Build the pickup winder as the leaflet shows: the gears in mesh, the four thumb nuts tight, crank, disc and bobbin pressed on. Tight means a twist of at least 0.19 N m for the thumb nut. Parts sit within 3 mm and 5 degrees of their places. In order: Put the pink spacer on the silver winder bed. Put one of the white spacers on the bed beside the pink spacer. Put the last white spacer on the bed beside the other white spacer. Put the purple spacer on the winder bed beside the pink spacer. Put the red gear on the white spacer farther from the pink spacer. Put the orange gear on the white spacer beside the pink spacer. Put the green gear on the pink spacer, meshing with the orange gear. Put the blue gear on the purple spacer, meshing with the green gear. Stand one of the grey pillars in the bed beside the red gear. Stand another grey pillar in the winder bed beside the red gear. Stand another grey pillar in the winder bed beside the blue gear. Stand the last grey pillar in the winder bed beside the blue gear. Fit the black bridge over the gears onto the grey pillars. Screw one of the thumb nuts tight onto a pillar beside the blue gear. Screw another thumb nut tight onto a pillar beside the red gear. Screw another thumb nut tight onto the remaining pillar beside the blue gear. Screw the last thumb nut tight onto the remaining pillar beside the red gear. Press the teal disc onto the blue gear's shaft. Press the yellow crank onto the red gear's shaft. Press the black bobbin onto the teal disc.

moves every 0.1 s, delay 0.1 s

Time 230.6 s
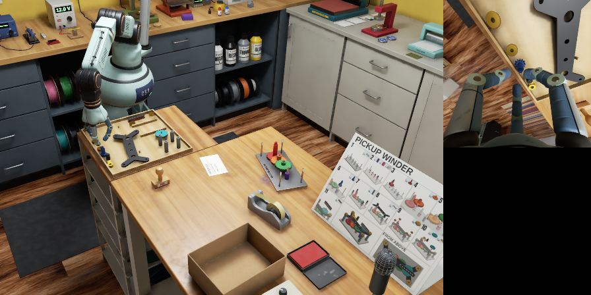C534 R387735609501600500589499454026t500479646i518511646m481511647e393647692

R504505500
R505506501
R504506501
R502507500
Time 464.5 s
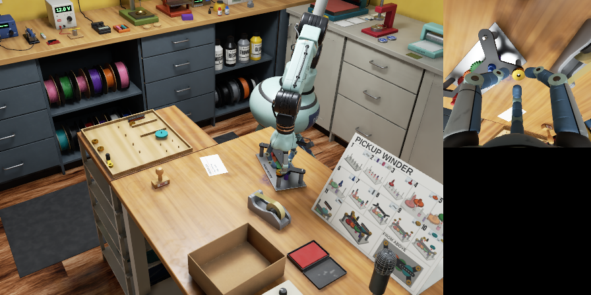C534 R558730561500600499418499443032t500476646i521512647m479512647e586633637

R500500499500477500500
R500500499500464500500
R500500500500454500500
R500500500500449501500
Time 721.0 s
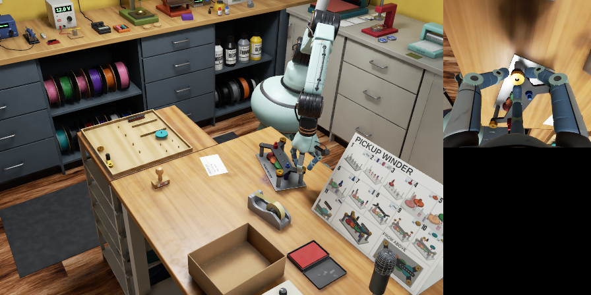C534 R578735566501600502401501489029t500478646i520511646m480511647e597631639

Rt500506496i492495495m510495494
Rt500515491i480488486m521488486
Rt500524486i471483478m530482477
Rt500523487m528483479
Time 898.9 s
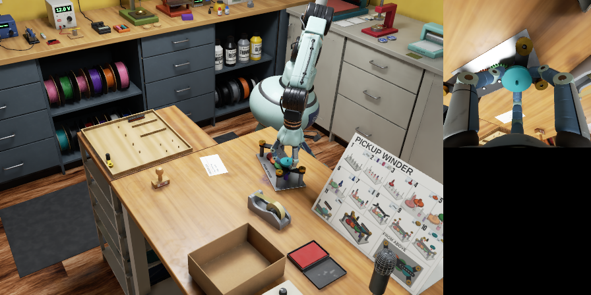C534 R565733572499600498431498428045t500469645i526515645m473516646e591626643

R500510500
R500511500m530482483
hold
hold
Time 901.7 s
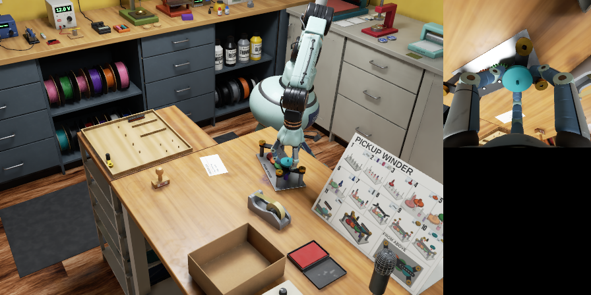C534 R565733572499600499431499428048t500469647i528516647m472516647e591626643

Rt500525488i470483482m531482482
Ri470483483
hold
hold
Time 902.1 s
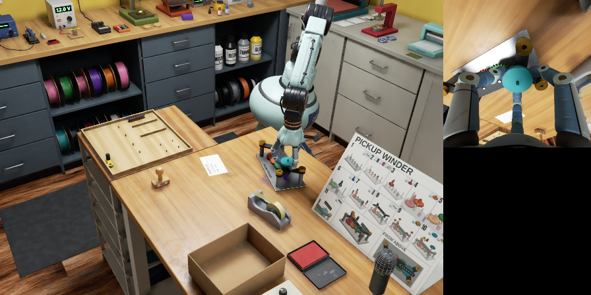C534 R565733572499600499431499428045t500470646i527516646m473516646e591626643

Rt500513496i484490494m517490494
Rt500500501i499500500m501500500
Rt500498500i502501500m498501500
Rt500496500i503502500m497502500
Rt500493500i506503500m494503500
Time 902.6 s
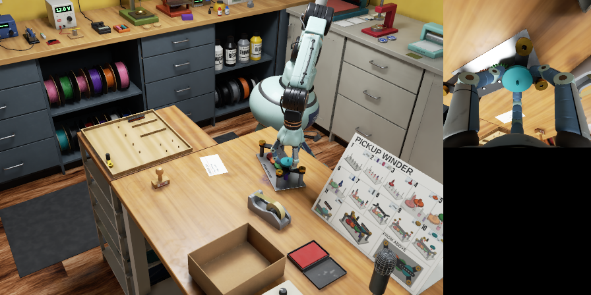C534 R565733572499600499431499428050t500468647i528517647m471517647e591626643

Rt500492500i506503500m494503500
Rt500495500i504502500m496502500
hold
hold
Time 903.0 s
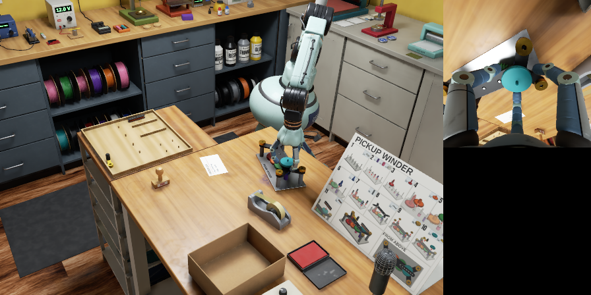C534 R565733572499600499431499428064t500460646i534520647m465520647e591626643

hold
R500493500
R499486500
R499484501
R500485501500502500500i499500500m501499500
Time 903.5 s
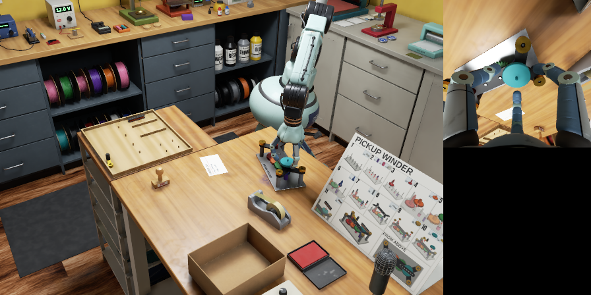C534 R565728572499600499431499428064t500460646i534520647m465520647e591624645

R501489500500507500500t500504499i495497499m506497499
R502493500500513500500t500505500i497498500m504498500
R502495500500516500500t500503500i496498499m504498499
R502494501500517500500t500503500i497498500m502499500
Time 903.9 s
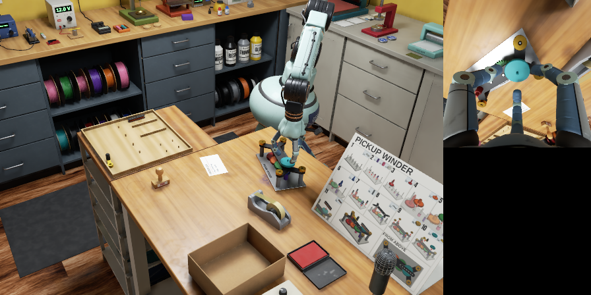C534 R566724572499600499419498441055t500464646i531518646m469518646e592623646

R502494500500517500500i497498500m504498500
R502495500500517500500t500506499i493496499m508495498
R502495500500516500500t500500501i500500501m500499500
R502494500500517500500t500503500i496498499m504498499
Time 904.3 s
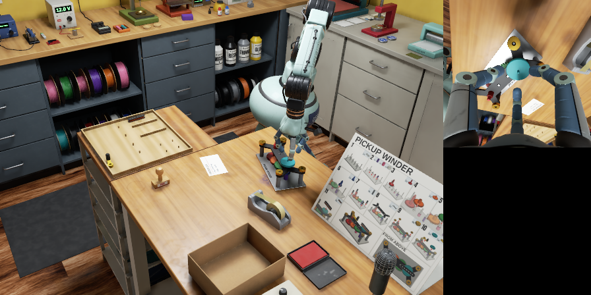C534 R567722572499600499407498463045t500468646i526515646m475514645e593622647

R502494500500517500500t500503501i499499501m500500501
R501495501500517500500t500502499i498499499m502499500
R501495501500516500500t500505498i493496498m506496498
R502495500500516500500t500505500i497498500m503498500
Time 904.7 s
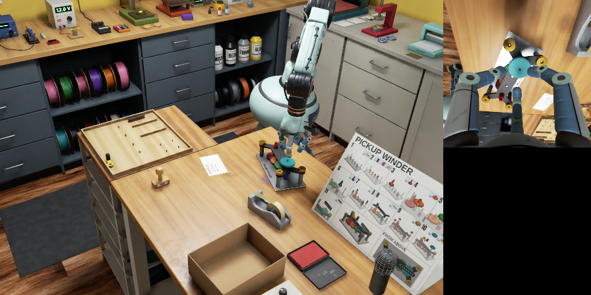C534 R567720572498600499401498484042t500470646i525514646m475514646e593621648

R502495500500517500500t500503501i498499501m502499501
R501496501500516500500t500502502i499499502m501500502
R501496501500513500500t500499501i501500501m499501501
R501497500500508500500t500504498i495497498m505497498
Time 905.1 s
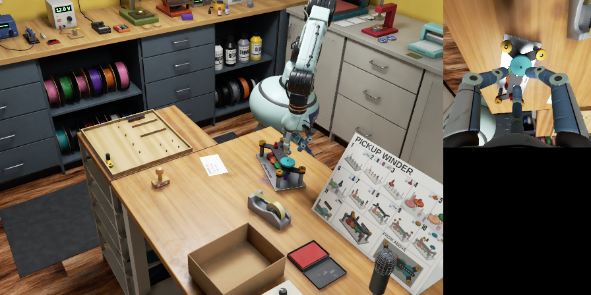C534 R568717573498600499401498510034t500474647i521512647m478512647e594620649

R501498500500504500500t500501500i499500500m501500500
Rt500505498i494497498m505497498
Rt500508498i491495497m509495497
Rt500511496i488493494m512493494
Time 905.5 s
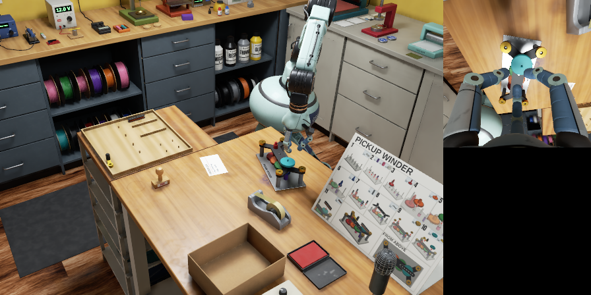C534 R568717573498600500401498514027t500478646i518510645m482511645e594620649

Rt500497501i503502501m497501501 B499501500
Rt500494503i508505504m492504504 B497503500
B492508500
B486514500
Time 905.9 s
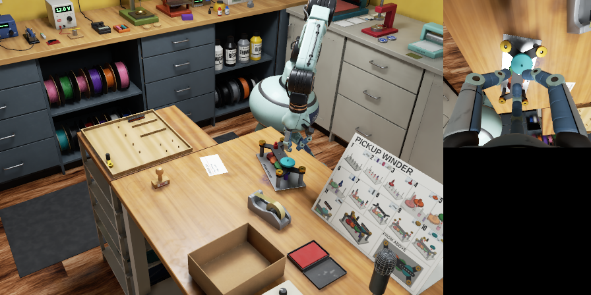C534 R568717574498600500401498514025t500478646i517510646m482510646e594620650

B480520500
R499499502 B475525500
B470530499
B468532499
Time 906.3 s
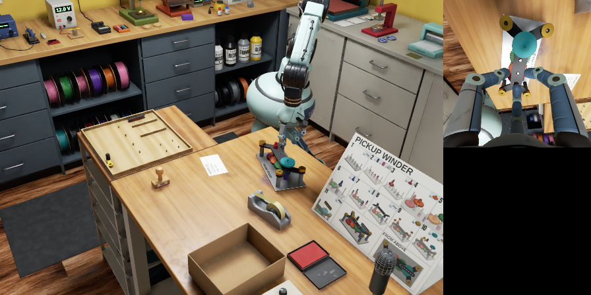C534 R564717586498600500401498514030t500477647i520512647m480511647e590620660

B465535500
B464536500
B465535500
B466534499
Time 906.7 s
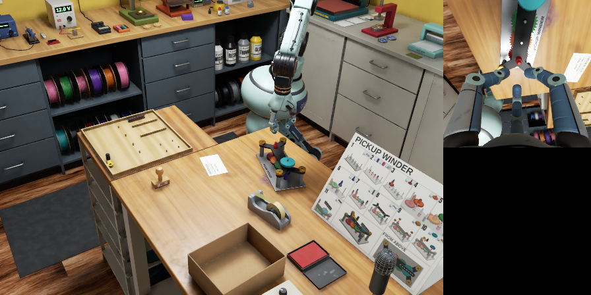C534 R557717610498600499401498514030t500477647i520512647m480511647e583620686

B467533499
B470530500
B474526500
B478522500
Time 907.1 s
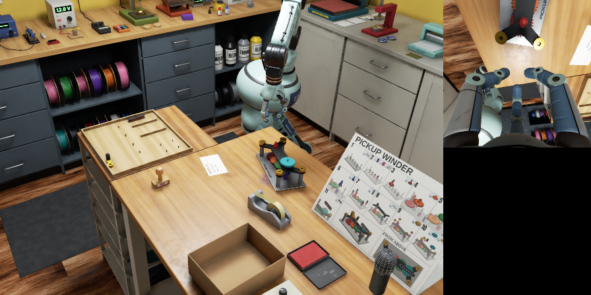C534 R552717628498600499401498514030t500477647i520512647m480511647e578620704

B483517500
B489511500
B495505500
B496500500
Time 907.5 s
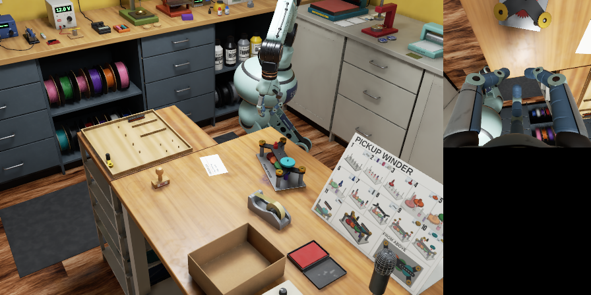C534 R550717635498600499401498514030t500477647i520512647m480511647e576620711

B491497500
B483496500
B474495500
B466494499
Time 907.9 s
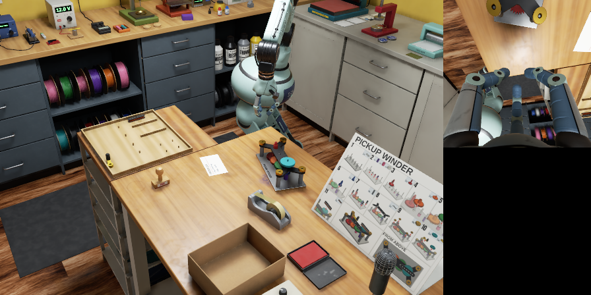C534 R545717636498600500401498514030t500477647i520512647m480511647e572620712

B459493499
B452492500
B446490500
B441489500
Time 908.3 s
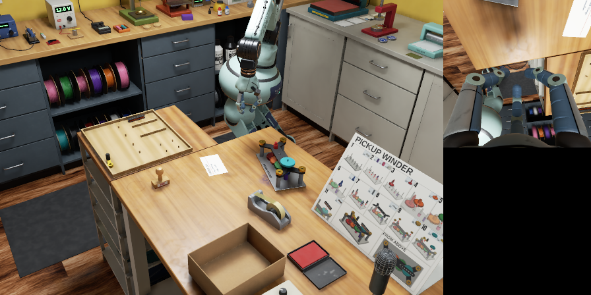C534 R527717642498600500401498514030t500477647i520512647m480511647e556620717

B438488499
B435488499
B432487499
B430487500
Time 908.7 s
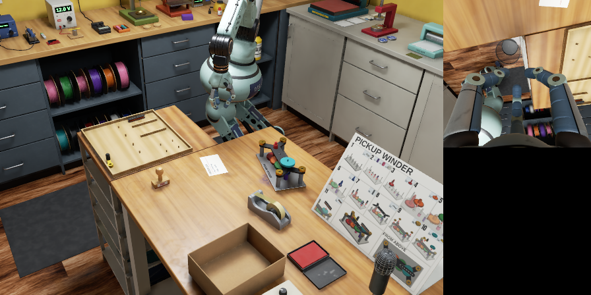C534 R497717652498600500401498515030t500477647i520512647m480511647e522620729

B430487500
B431487500
B433488499
B434488499
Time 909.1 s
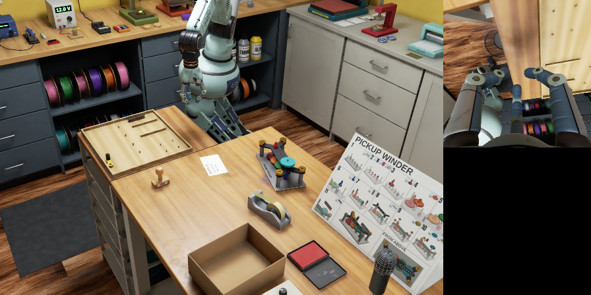C534 R467717662498600500401498515030t500477647i520512647m480511647e493620738

B438488500
B443489500
B448490500
B454492499
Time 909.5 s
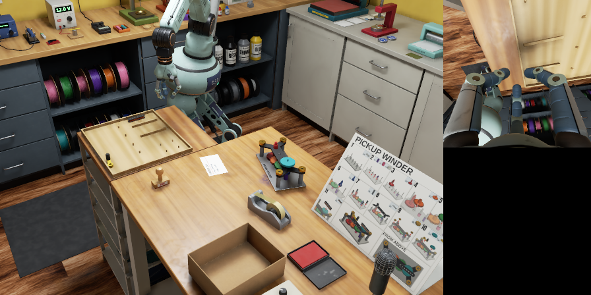C534 R445717670498600500401499515030t500477647i520512647m480511647e474620745

B460493499
B467494500
B475495500
B483496500
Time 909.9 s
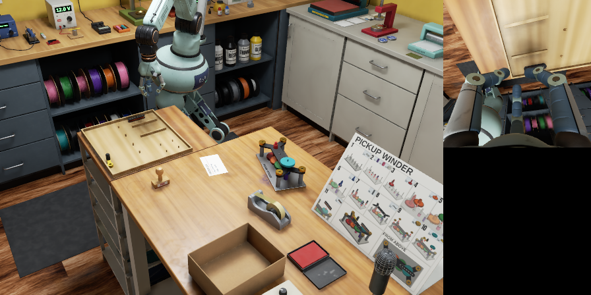C534 R429717675499600499401499515030t500477647i520512647m480511647e457620751

B491498500
B497499500
B498497500
B496492500
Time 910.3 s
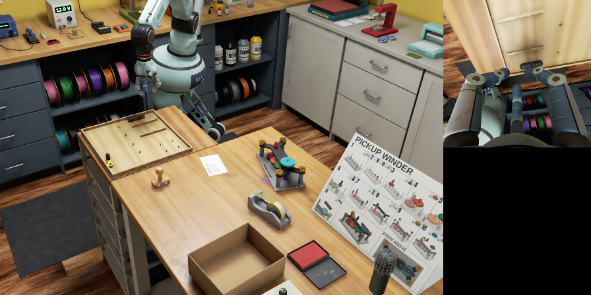C534 R426717676498600499401498515030t500477647i520512647m480511647e452620752

B492487500
B490483500
B488479500
B486476499
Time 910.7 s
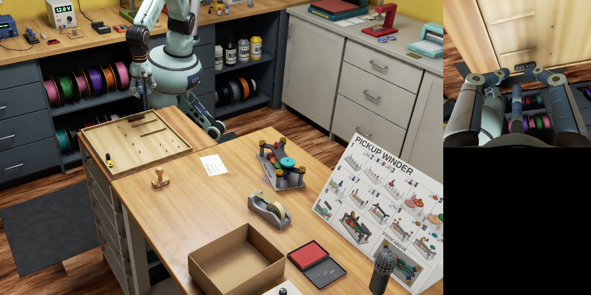C534 R420717673498600499401498515030t500477647i520512647m480511647e447620749

B484473499
B482470500
B481468500
B480466500
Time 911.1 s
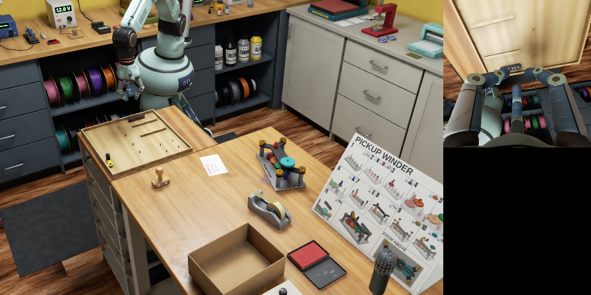C534 R408717666498600499401498515030t500477647i520512647m480511647e436620743

B479464499
B478462499
B478461500
B478461500
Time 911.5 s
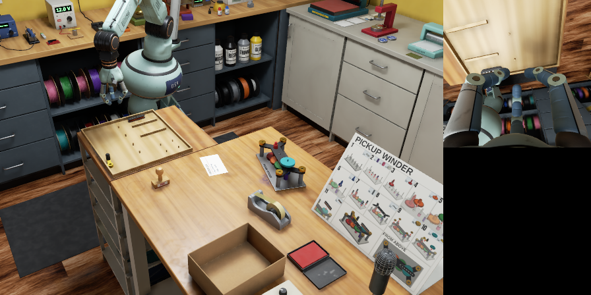C534 R389717655498600499401498515030t500477647i520512647m480511647e416620731

B478463499
B479464499
B480465500
B481466500
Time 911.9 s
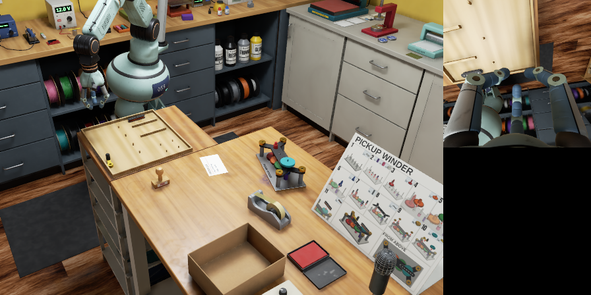C534 R375717647498600499401498515030t500477647i520512647m480511647e404620724

B481468500
B483471499
B485474499
B487477500
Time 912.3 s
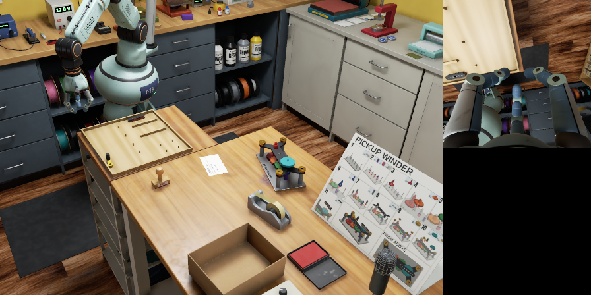C534 R360717639498600500401498515030t500477647i520512647m480511647e387620714

B489480500
B491485500
B493489500
B496493500
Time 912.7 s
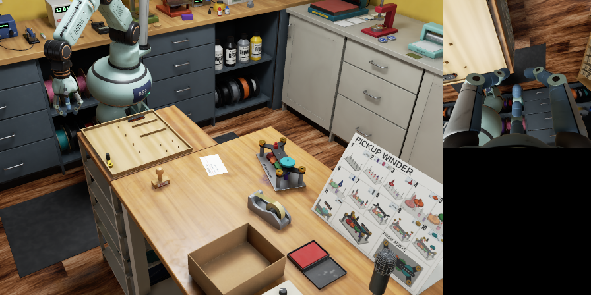C534 R353717635498600500401498515030t500477647i520512647m480511647e381620711

hold
hold
hold
hold
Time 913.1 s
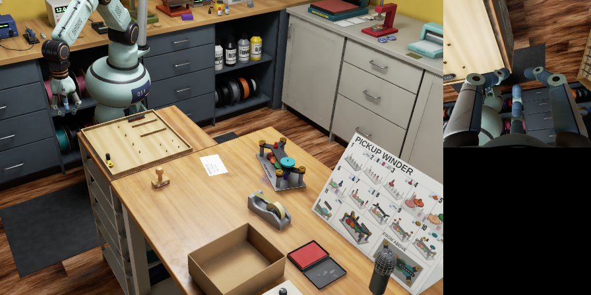C534 R353717634498600500401498515030t500477647i520512647m480511647e379620710

hold
hold
hold
R506502496
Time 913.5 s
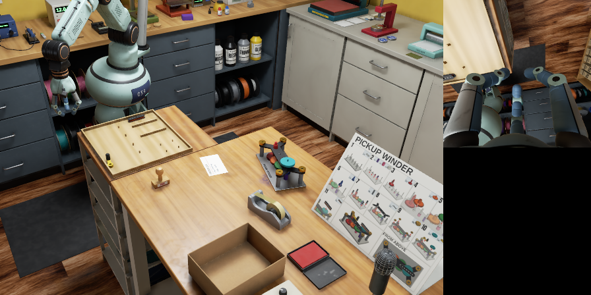C534 R352717634498600500401498515030t500477647i520512647m480511647e379620710

R513505490
R522509483
R529511478
R532512474500499500500
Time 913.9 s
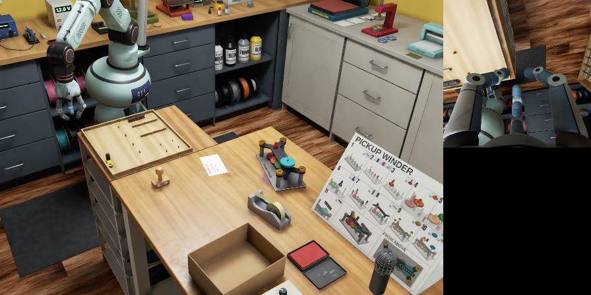C534 R361720627498600500401498515030t500477647i520512647m480511647e382624705

R532513473
R532513473
R533513474
R533512474499499500500
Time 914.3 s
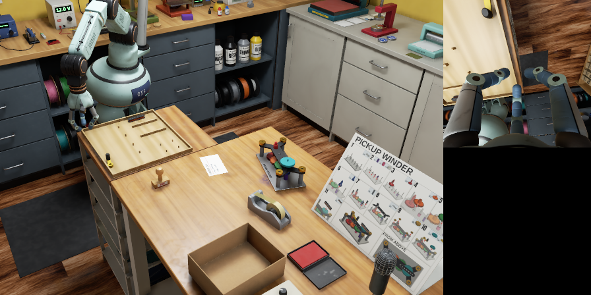C534 R375726616498600500401498515030t500477647i520512647m480511647e387635697

R532512474
R531511475
R530511476
R523513482
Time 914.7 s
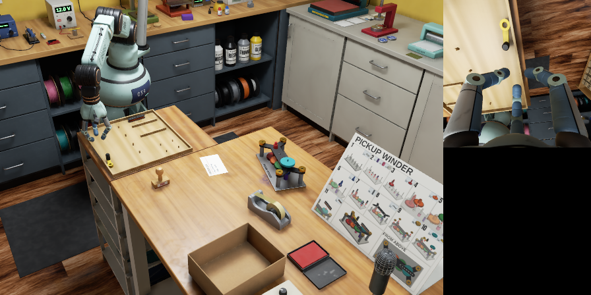C534 R389730605498600500401498514030t500477647i520512647m480511647e392649690

R515516488
R510518492
R509517493
R506510495
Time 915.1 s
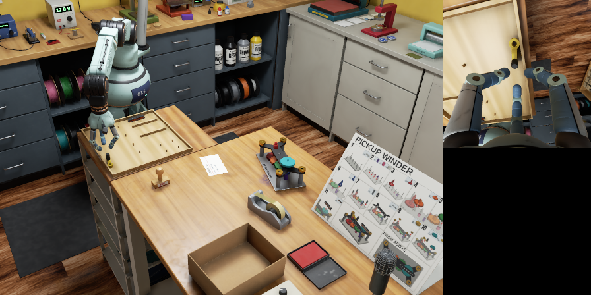C534 R395738601498600500401498514030t500477647i520512647m480511647e394659687

R502503498
hold
hold
hold
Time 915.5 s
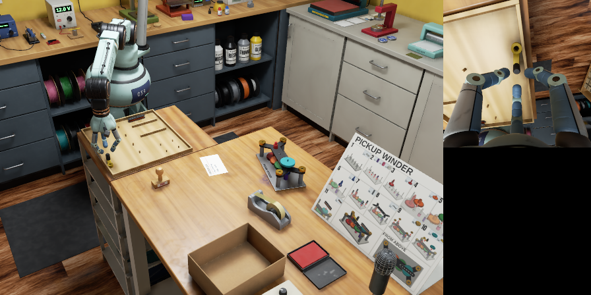C534 R395738601498600499401498514030t500477647i520512647m480511647e394659686

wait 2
R500503500
R500506499
R500510499
R500512499
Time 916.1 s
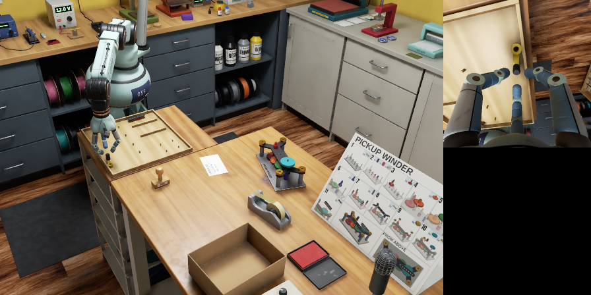C534 R395740600498600499401498514030t500477647i520512647m480511647e394660686

R501513499
R501512499
R500507500
R500502500
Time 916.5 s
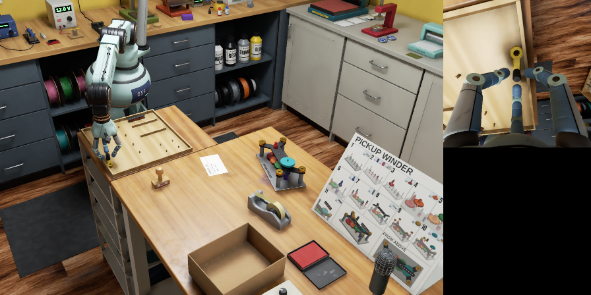C534 R395746600498600500401498514030t500477647i520512647m480511647e394664685

hold
hold
Rt500513500i489494500m511494500
Rt500505498i495497498m506497498
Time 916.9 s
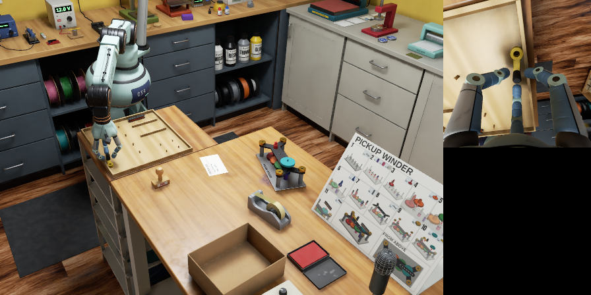C534 R395746600498600499401498514029t500477647i520512647m480511647e394663685

Rt500504499i496497499m504498499
Rt500503499i497498499m504498499
Rt500508498i491495497m509495497
Rt500513494i484491491m516491491
